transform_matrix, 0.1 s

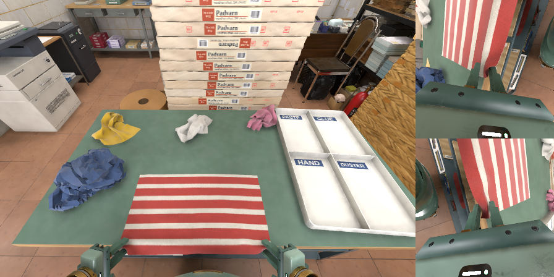R 219 -184 831, 64 34 -69, 73 0 68, 22. L 223 267 831, 68 -27 -69, -71 0 -70, 22. Base. Head 0 48. Camera 118 0 1458, 67 0 -74, 0 -100 0
right matrix: -0.233 0.733 0.639 0.219 0.940 0.002 0.340 -0.184 0.248 0.680 -0.690 0.831; gripper: 0.022
left matrix: -0.192 -0.711 0.677 0.223 -0.963 0.004 -0.269 0.267 0.189 -0.704 -0.685 0.831; gripper: 0.022
base: 0.000 0.000 0.000
head: 0.001 0.836

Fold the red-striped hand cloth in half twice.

right matrix: -0.233 0.732 0.640 0.217 0.940 0.001 0.341 -0.184 0.249 0.681 -0.689 0.834; gripper: 0.014
left matrix: -0.190 -0.711 0.677 0.221 -0.963 0.002 -0.268 0.267 0.189 -0.704 -0.685 0.835; gripper: 0.015
head: 0.000 0.836
